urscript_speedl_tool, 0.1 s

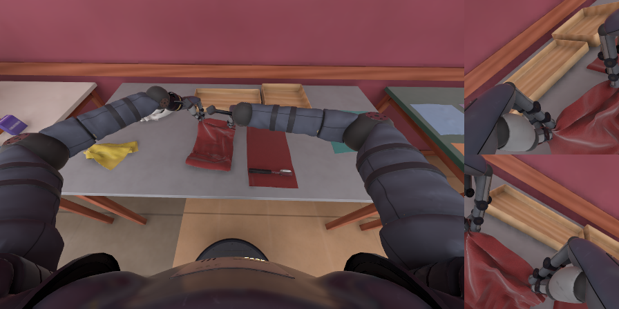R -6 483 511, -17 97 17, 6 -16 99, 0, tips 15 42 126, 25 48 125, 6 53 126, -10 41 60, -21 40 54. L -144 474 549, 23 97 7, -40 16 -90, 0, tips 15 -39 126, 26 -50 126, 7 -52 126, -10 -41 60, -21 -41 54. Base. Head 0 54. Camera 584, 0 81 58, 100 0 0

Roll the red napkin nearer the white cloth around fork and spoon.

speedl(in_tool([0.002, -0.006, -0.017, -0.11, 0.02, 0.00]), a=5) # right
rq_move(255) # right
set_thumb([0.000, 0.000, 0.000]) # right
set_index([0.000, 0.000, 0.000]) # right
set_middle([0.000, 0.000, 0.000]) # right
set_ring([0.000, 0.000, 0.000]) # right
set_little([0.000, 0.000, 0.000]) # right
speedl(in_tool([0.013, 0.010, -0.023, 0.08, -0.05, 0.01]), a=5) # left
rq_move(255) # left
set_thumb([0.000, 0.000, 0.000]) # left
set_index([0.000, 0.000, 0.000]) # left
set_middle([0.000, 0.000, 0.000]) # left
set_ring([0.000, 0.000, 0.000]) # left
set_little([0.000, 0.000, 0.000]) # left
set_base([0.000, 0.000, 0.00])
set_head([0.00, 0.00])
